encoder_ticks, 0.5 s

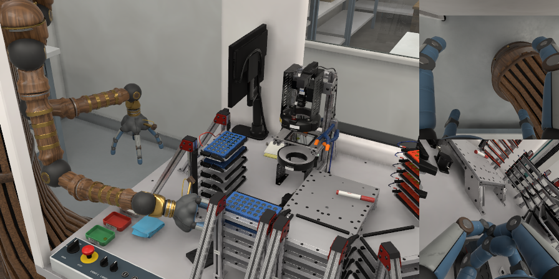R joints 89 9 -44 92 -121 37 -142, 670 -705 902, 94 -25 -24, -26 -96 -5, 21, tips 0 3 170, -13 0 140, 1 44 187, 27 0 111. L joints -101 57 113 117 -50 -88 66, 440 13 803, 0 0 -100, 0 -100 0, 195, tips 0 110 179, 110 0 179, 0 -110 179, -110 0 179. Torso joints 411. Camera 320 -1953 1950, 20 85 -49, 97 -23 -1
3059,2150,1550,3098,676,2471,435,21,0,3,170,-13,0,140,1,44,187,27,0,111,902,2691,3332,3380,1476,1049,2798,195,0,110,179,110,0,179,0,-110,179,-110,0,179,411

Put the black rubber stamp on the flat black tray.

3059,2146,1549,3084,719,2445,390,6,0,8,166,-17,0,133,0,27,182,26,0,113,902,2691,3333,3380,1476,1049,2799,195,0,110,179,110,0,179,0,-110,179,-110,0,179,411
